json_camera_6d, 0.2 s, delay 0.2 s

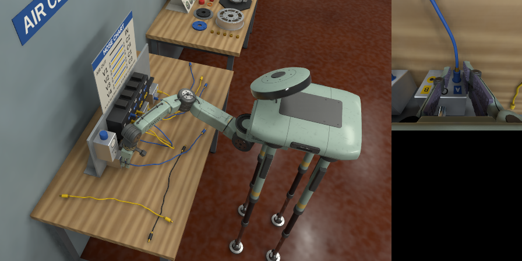R -346 156 1777, -24 58 78, -27 73 -63, 27. Base. Camera 1528, 4 -64 -76
{"arm": {"position": [-0.346, 0.156, 1.777], "rotation": [0.934, 0.358, 0.019, -0.268, 0.733, -0.625], "gripper": 0.027}, "base": [0.000, 0.000, 0.000]}

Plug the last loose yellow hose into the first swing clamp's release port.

{"arm": {"position": [-0.335, 0.145, 1.757], "rotation": [0.933, 0.358, 0.019, -0.269, 0.733, -0.625], "gripper": 0.027}, "base": [0.000, 0.000, 0.000]}
